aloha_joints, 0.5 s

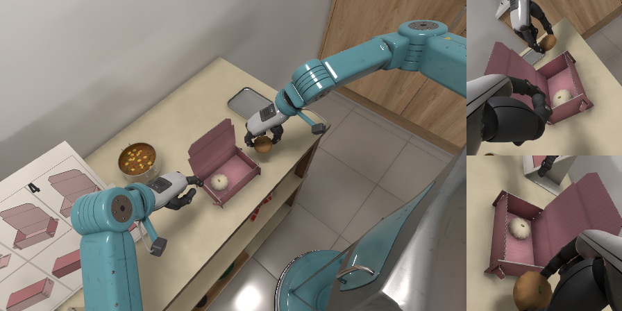R joints 74 39 -77 115 55 -64 26, 474 -77 904, 2 -7 -100, 65 76 -4, 29, tips 15 15 125, 15 75 125, 6 45 63. L joints 56 43 -40 99 84 -81 -36, 496 188 936, 0 0 -100, -24 97 0, 0, tips 32 -78 94, 29 -110 121, 6 -41 64. Torso joints 285. Base. Camera 240 245 1511, 38 -34 -86, -74 -68 -5
[0.984, 0.751, -0.690, 1.728, 1.474, -1.420, -0.634, 0.00, 0.032, -0.078, 0.094, 0.029, -0.110, 0.121, 0.006, -0.041, 0.064, 1.297, 0.686, -1.347, 2.002, 0.953, -1.122, 0.446, 0.31, 0.015, 0.015, 0.125, 0.015, 0.075, 0.125, 0.006, 0.045, 0.063, 0.285, 0.000, 0.000, 0.000]

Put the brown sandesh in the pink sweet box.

[0.987, 0.752, -0.689, 1.730, 1.475, -1.423, -0.630, 0.00, 0.032, -0.078, 0.094, 0.029, -0.109, 0.121, 0.006, -0.041, 0.063, 1.347, 0.398, -1.411, 1.793, 0.850, -1.202, 0.537, 0.15, 0.016, 0.027, 0.123, 0.016, 0.065, 0.124, 0.006, 0.044, 0.064, 0.284, 0.000, 0.000, 0.000]
